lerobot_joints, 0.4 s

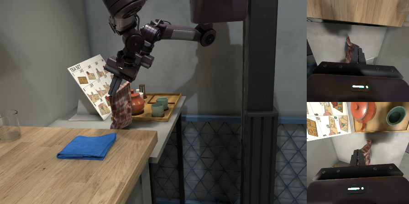R joints -2 31 -32 124 -39 -83 -3, 406 -121 226, 47 -5 -88, -88 9 -47, 2. L joints 70 44 -100 120 -60 -50 58, 429 115 225, 47 -5 -88, 88 -9 47, 2. Torso joints 929. Base. Camera 111 1169 515, 15 -94 -30, -99 -14 -7
{"right_j1.pos": -1.7, "right_j2.pos": 31.1, "right_j3.pos": -32.2, "right_j4.pos": 124.5, "right_j5.pos": -39.4, "right_j6.pos": -83.1, "right_j7.pos": -2.8, "right_grip.pos": 2, "left_j1.pos": 69.7, "left_j2.pos": 44.4, "left_j3.pos": -99.5, "left_j4.pos": 119.7, "left_j5.pos": -60.2, "left_j6.pos": -49.6, "left_j7.pos": 57.8, "left_grip.pos": 1, "t1.pos": 929.0, "forward.pos": 0.0, "left.pos": 0.0, "turn_left.pos": 0.0}

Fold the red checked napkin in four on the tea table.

{"right_j1.pos": 9.6, "right_j2.pos": 45.8, "right_j3.pos": -57.6, "right_j4.pos": 126.2, "right_j5.pos": -30.0, "right_j6.pos": -79.3, "right_j7.pos": 12.2, "right_grip.pos": 5, "left_j1.pos": 65.2, "left_j2.pos": 46.7, "left_j3.pos": -106.7, "left_j4.pos": 123.5, "left_j5.pos": -50.4, "left_j6.pos": -56.8, "left_j7.pos": 53.7, "left_grip.pos": 0, "t1.pos": 929.6, "forward.pos": 0.0, "left.pos": 0.0, "turn_left.pos": 0.0}
